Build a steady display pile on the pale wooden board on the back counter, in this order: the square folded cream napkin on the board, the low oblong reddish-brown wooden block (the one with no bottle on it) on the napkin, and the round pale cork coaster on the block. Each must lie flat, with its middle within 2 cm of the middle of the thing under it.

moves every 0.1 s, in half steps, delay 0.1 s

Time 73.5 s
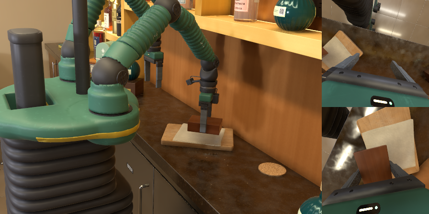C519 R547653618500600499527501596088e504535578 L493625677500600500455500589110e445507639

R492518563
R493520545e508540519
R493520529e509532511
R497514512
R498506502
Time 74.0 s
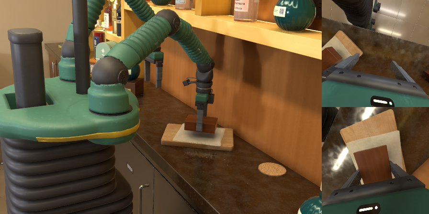C519 R546659632500600499526501596088e505545583 L493625677500600500455500589110e445507639

R500500498
hold
hold
hold
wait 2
R497494494
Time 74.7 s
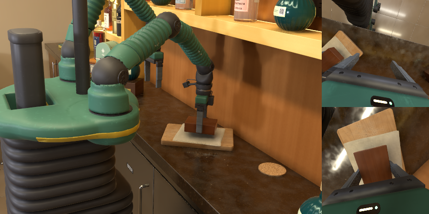C519 R546660632500600500526500596088e505545583 L493625677500600500455500589110e445507639

hold
hold
hold
R500498498
R498502500
R498504502
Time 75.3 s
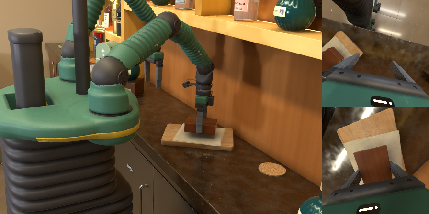C519 R546660632500600500526500596088e505545583 L493625677500600500455500589110e445507639

R498502504
R498502502
R498502498
R498502496
R500502496
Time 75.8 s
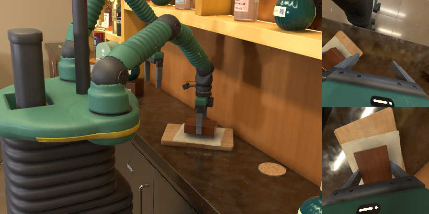C519 R546663633500600500526500596088e506548584 L493625677500600500455500589110e445507639

hold
R500500498
R498500498
R498500498
R498498498
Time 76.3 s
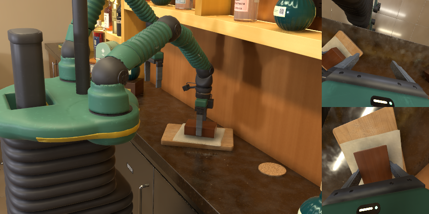C519 R546664633500600500526500596088e506549585 L493625677500600500455500589110e445507639

R500500496
R500502496
hold
R498502496
R498504496
R500496498
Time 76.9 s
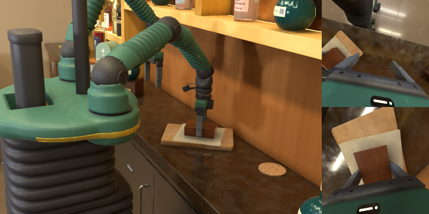C519 R546665633500600500526500596088e506550585 L493625677500600500455500589110e445507639

R498496496
hold
hold
hold
hold
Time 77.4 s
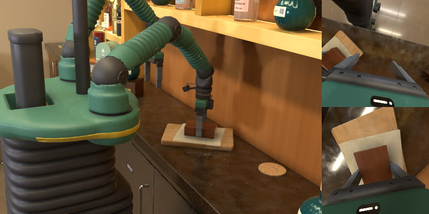C519 R546665633500600500526500596088e506549585 L493625677500600500455500589110e445507639

R498498496500500500522
hold
hold
hold
R500494498
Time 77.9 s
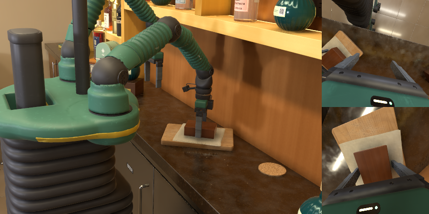C519 R546665633499600500526500596110e506549585 L493625677500600500455500589110e445507639

R500488498
R500480496
R498468496
R498458496
R498452496
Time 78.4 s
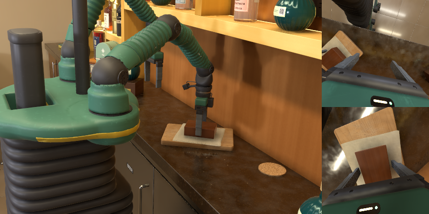C519 R546660633500600500526500596110e505546583 L493625677500600500455500589110e445507639

R498456498
R498472498
hold
hold
hold
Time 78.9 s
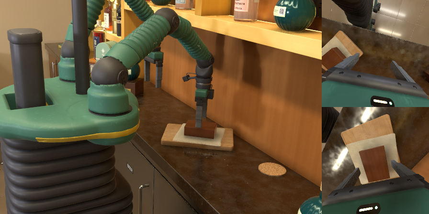C519 R546654633500600500526500596110e504542582 L493625677500600500455500589110e445507639

hold
R501494492
R505492487
R514488476
R525486465
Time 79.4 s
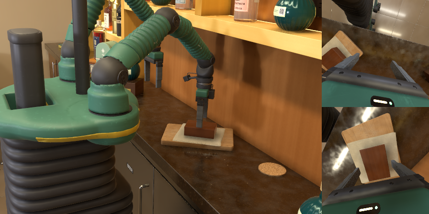C519 R547653631500600500526500596110e505541581 L493625677500600500455500589110e445507639

R539486452
R548488443500498500500
R555490434500490500500
R559494431500482498500
R561496429500480498500
